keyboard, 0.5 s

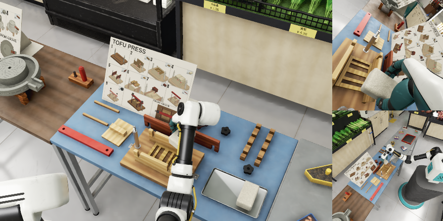R 12 1077 795, 1 100 1, -71 0 71, 51, tips 15 12 124, 24 78 125, 7 79 125, -10 43 56, -22 41 51. Base. Camera 1228, -3 76 65, 100 4 0

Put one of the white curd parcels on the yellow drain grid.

> a47 f13 s30 q13 x15
